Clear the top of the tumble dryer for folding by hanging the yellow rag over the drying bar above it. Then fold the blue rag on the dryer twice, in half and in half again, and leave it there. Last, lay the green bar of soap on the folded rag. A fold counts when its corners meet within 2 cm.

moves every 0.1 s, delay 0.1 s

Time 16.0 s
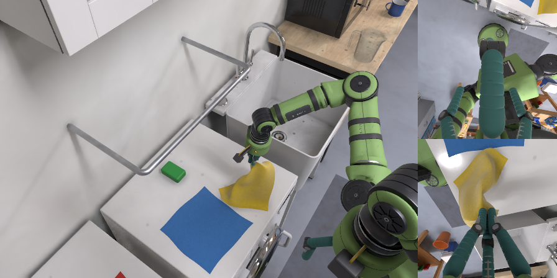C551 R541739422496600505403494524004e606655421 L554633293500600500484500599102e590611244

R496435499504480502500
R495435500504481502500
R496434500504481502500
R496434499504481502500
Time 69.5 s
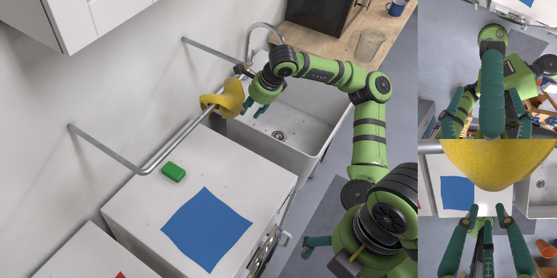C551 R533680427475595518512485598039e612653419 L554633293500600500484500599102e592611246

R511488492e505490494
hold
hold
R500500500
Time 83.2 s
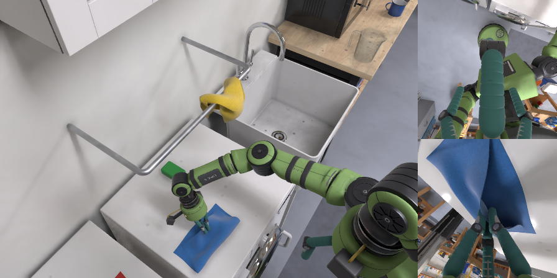C551 R497781376533590473429543556006e543703397 L554633293500600500484500599102e592612246

hold
hold
hold
hold
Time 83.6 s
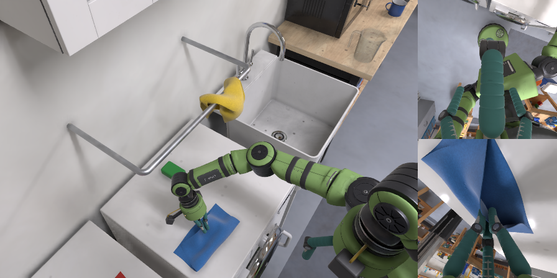C551 R497782376533591474429542556006e542703396 L554633293500600500484500599102e592612246

hold
hold
R496506503499500499500
R492512506498501498500
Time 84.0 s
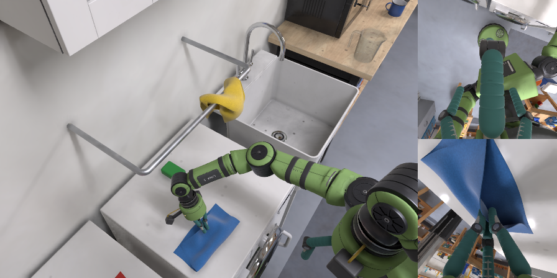C551 R497782376533591474429542556006e542703396 L554633293500600500484500599102e592612246

R490515507498502497500
R489514506498502497500
R492512505499501498530
R495506503
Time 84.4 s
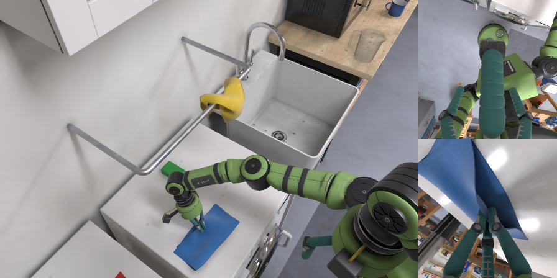C551 R493786378535589470431546556006e537707387 L554633293500600500484500599102e592612246

R498500502500500500540
R499496501501500500540
R500495502501500500523
R497487503502500502500
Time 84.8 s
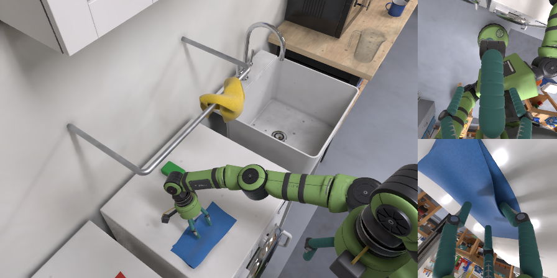C551 R493786379536588470432547556069e535709380 L554633292500600500484500599102e592612246

R496479504504499505500
R499478501507499509500
R504485498510498513500e525473546
R508492494511498515500e526476541
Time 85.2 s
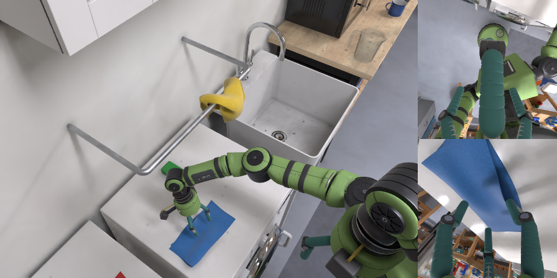C551 R492780380530592476428538558072e539703391 L553633293500600500484500599102e591612246

R510496492512497517500
R510497490513497517500
R511497489513497518500
R510497490511498515500
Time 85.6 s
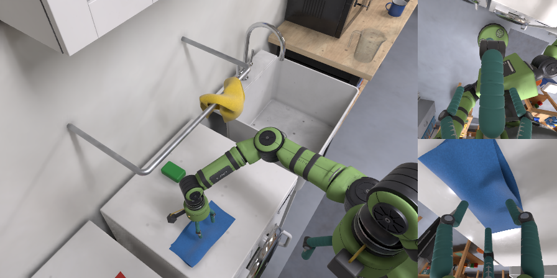C551 R495779377511599492421513560072e548696405 L554633293500600500484500599102e592612246

R507498493506498510500
hold
hold
hold
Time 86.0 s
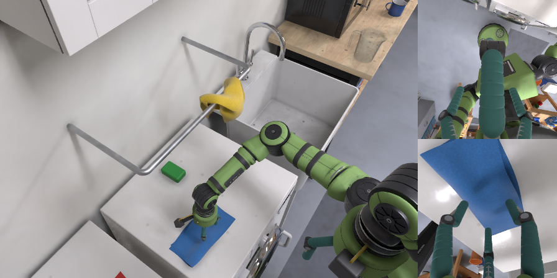C551 R497778375499600500419499559072e552693409 L554633293500600500484500599102e591612246

hold
R498511502
R496521504
R494528505
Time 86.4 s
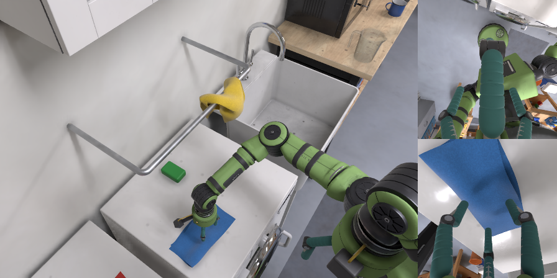C551 R497780375499600500419500558072e552694409 L554633293500600500484500599102e592612246

R494527504
R496523503
R498519501
R500512500
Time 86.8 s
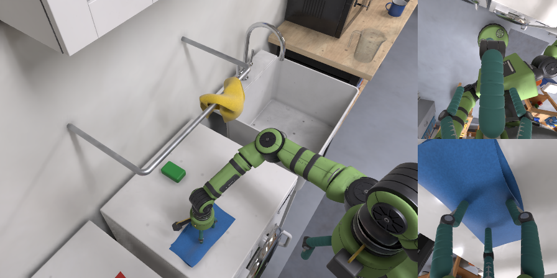C551 R495789377500600500419500558072e549698406 L554633293500600500484500599102e592612246

hold
R503502498500493500500
R505502496500485500500
R507502495500479500500
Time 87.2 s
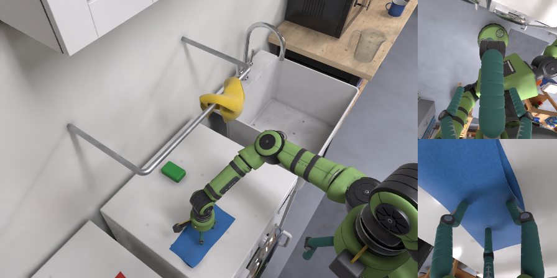C551 R495790376499600500417499555072e549699405 L554633293500600500484500599102e592612246

R508502495500477500500
R509502495500477500500
R509502495500477500500
R508502495500477500500
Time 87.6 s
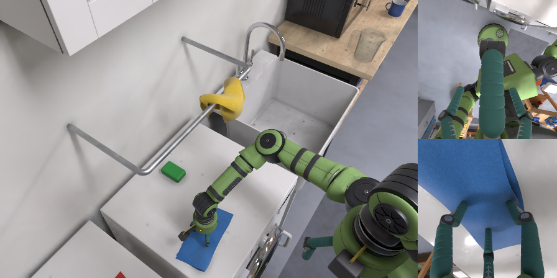C551 R498790374499600500405499531072e550699406 L554633293500600500484500599102e592612246

R508502495500477499500
R508502495500477499500
R508502495500477500500e500497501
R508502494500477500500
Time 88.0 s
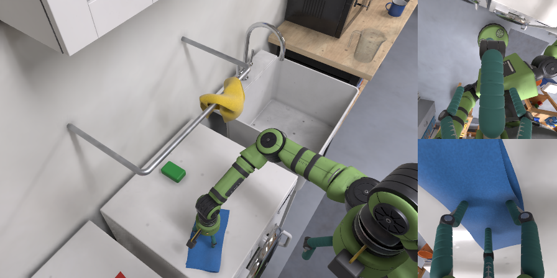C551 R500791372499600500400499504072e550699406 L554633293500600500484500599102e592612246

R508502494500477500500
R508502494500477499500
R509502495500477499500
R509502495500477499500
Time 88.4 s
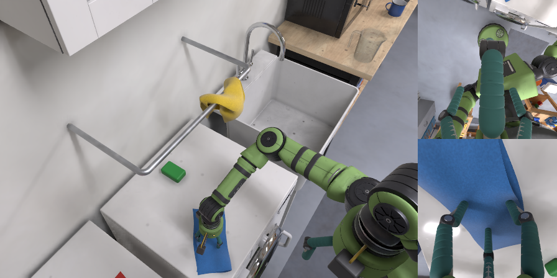C551 R502791370499600500403499477072e550698407 L554633293500600500484500599102e592612246

R509502495500477500500
R508502495500476500500
R508502495500476500500
R508502495500477499500
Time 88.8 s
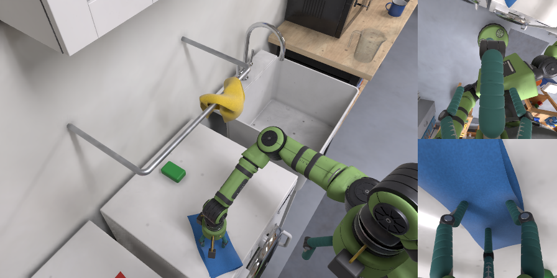C551 R505791369499600500413499451072e551697407 L554633293500600500484500599102e592612246

R508502494500477499500
R508502494500477499500
R509502494500477500500
R509502495500477500500
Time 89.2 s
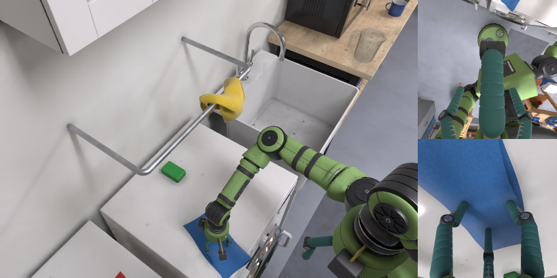C551 R507791366499600500429499429072e551697407 L554633293500600500484500599102e592612246

R509502495501478500500
R506502497501484500500
hold
hold
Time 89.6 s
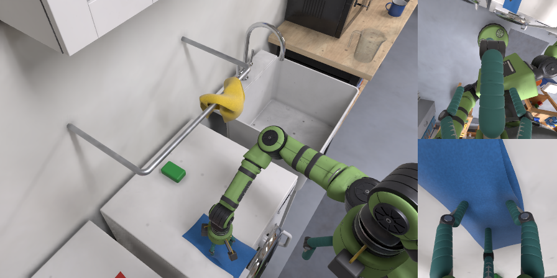C551 R510791365499600500447499415072e552697408 L554633293500600500484500599102e592612246

hold
R501502500500500499500
R502500500
R505486497e503492504
R510472494500502500497e507487508
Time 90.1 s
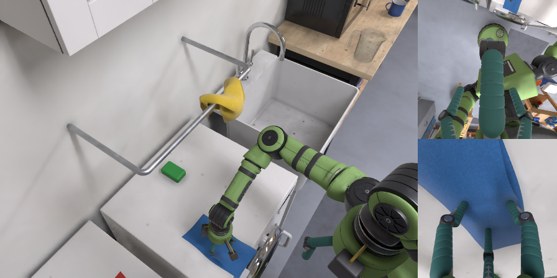C551 R510791365499600500448500415072e552697408 L554633293500600500484500599102e592612246

R510470492499508503496e510487510
R510480492499515506500e511492510
R510492492498520507500
R510496491498521508500
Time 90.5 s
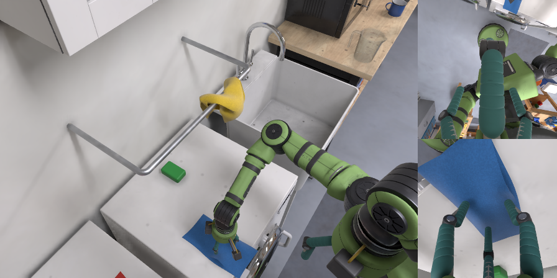C551 R513782362496600499442497419068e555693411 L554633293500600500484500599102e592611246

R510498491498521507500
R510499491498521508500
R511499491498522507500
R512499491498522508497
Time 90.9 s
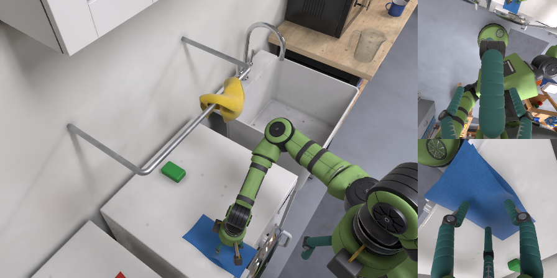C551 R516781359487599499424489436068e557694413 L554633293500600500484500599102e592612246

R512499490498521508500
R511499490498521508496
R511499490498521508500
R511499490498522508500
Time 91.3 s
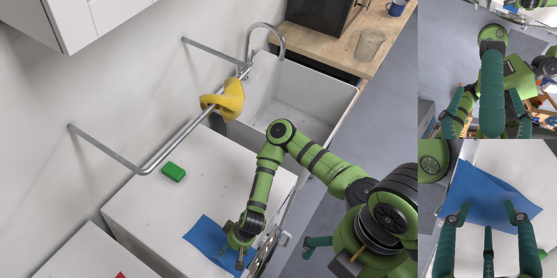C551 R521781356477597502411480459064e559696413 L554633293500600500484500599102e592612246

R511499491498522507500
R512499491498522507500
R511499491498521508500e491510491
R512499491498521508497
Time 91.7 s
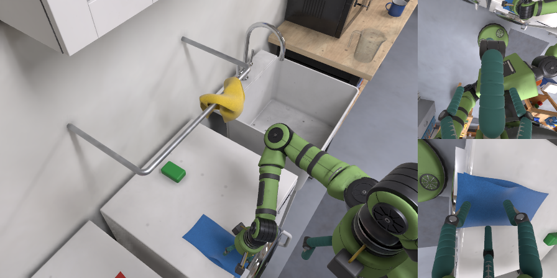C551 R524780353470595507406471484064e557699411 L554633293500600500484500599102e592612246

R512499491498521508500
R512499491498522507500
R511499491498522508500
R512499491498522508497
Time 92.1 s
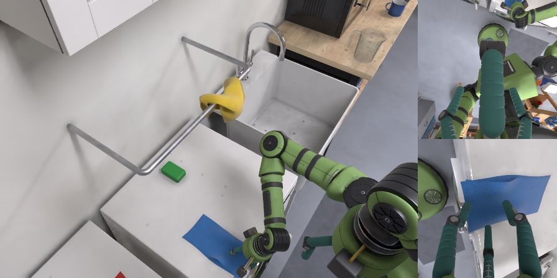C551 R529780350463592514408462509061e554704408 L554633293500600500484500599102e592612246

R512499491499521508500
R512499491499521507500
R510501492499521507500
R509504493498521507500e490517479
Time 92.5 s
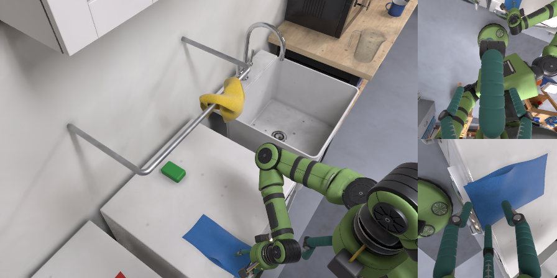C551 R533779347459588522418454532058e551712401 L554633293500600500484500599102e592612246

R508513494499516506500e489513479
R508520495499511504500e489509481
R505518497e493506487
hold
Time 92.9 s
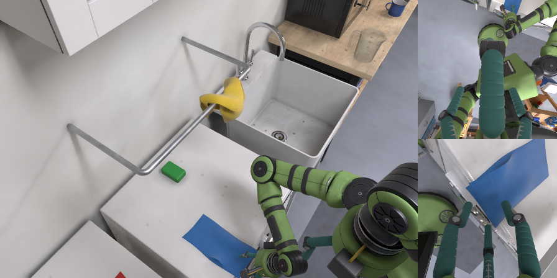C551 R536783344458586530430448549058e547717394 L554633293500600500484500599102e592611246

hold
hold
R497515500500502500500e495500493
R494528500500504500500e494503489
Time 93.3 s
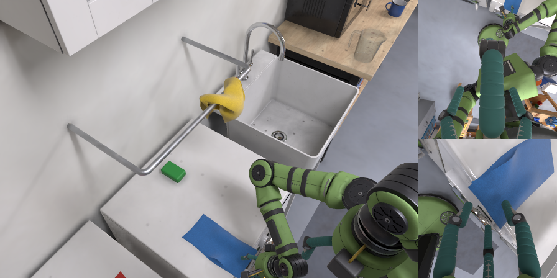C551 R536785344458585530431448551058e546718392 L554633293500600500484500599102e592612246

R490529503
R489517506
R489505509
R490499509500500500487
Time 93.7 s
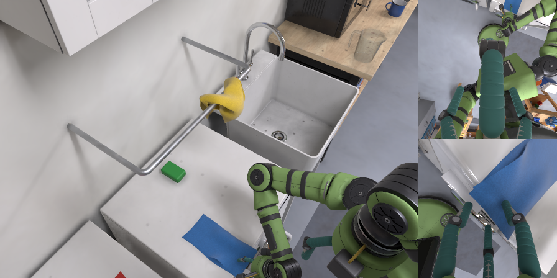C551 R533793345459585532433448553058e545718390 L554633293500600500484500599102e592612246

R493494506
R497489502500500500471
R499487500
R499487500500500500490
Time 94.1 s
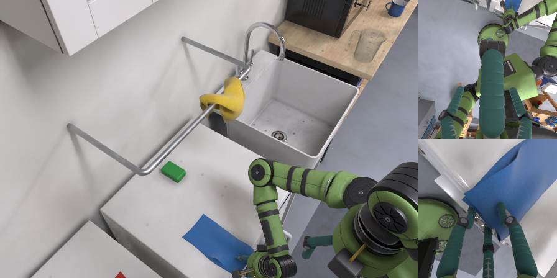C551 R531792347459585532433448553032e545716392 L554633293500600500484500599102e592612246

R498491501500500500490
R497494502500500500490
R498497502500500500491
R499499501500500500494
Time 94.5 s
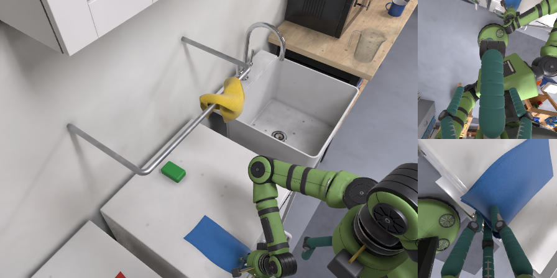C551 R530788347459586532433448553013e545714394 L554633293500600500484500599102e592612246

R500500500500500500495
R500500500
hold
hold
hold
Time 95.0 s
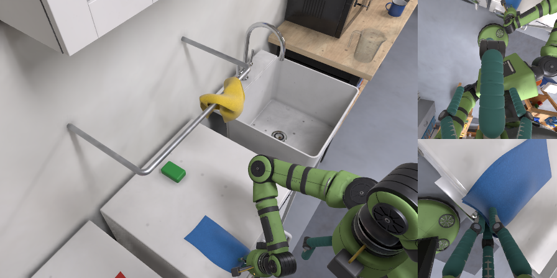C551 R530788348459585532433448553008e545714394 L554633293500600500484500599102e592612246

R500487500495500494500
R499473501491500487500
R495463504487500482500
R490463509486500481500
R484466513485500481500
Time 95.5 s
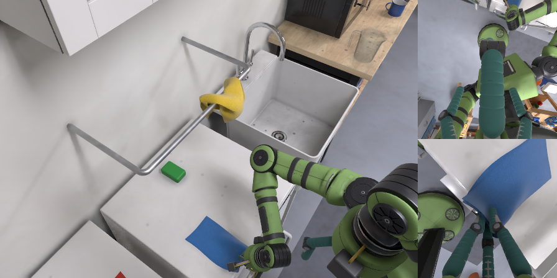C551 R530781348469592525428461557008e547706400 L554633293500600500484500599102e592612246

R479468516485500482500
R476473519485500482500
R474477521485500482500
R472483522485500481500
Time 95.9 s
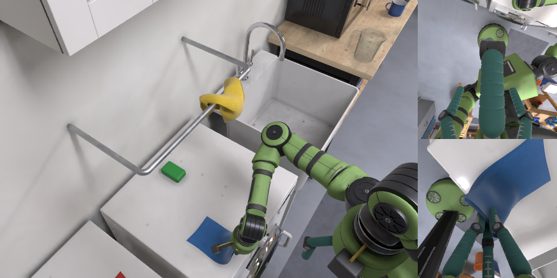C551 R523770353491599508422488561008e555694411 L554633293500600500484500599102e592612246

R470488523485500481500
R469494524485499482500
R468499524486499482500
R469506524486500483500
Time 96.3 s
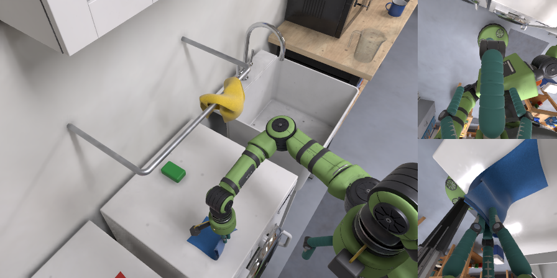C551 R513765361514599489423517561008e556692412 L554633293500600500484500599102e592611246

R468513524488500485500
R469525525492500490500
R470533524
R480528517
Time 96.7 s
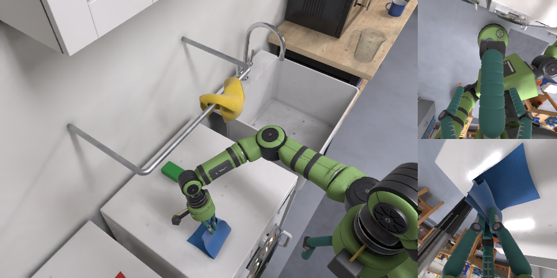C551 R502768370532591474428541556008e548696404 L554633293500600500484500599102e592611246

R490515509
R498504503501500501500
hold
hold
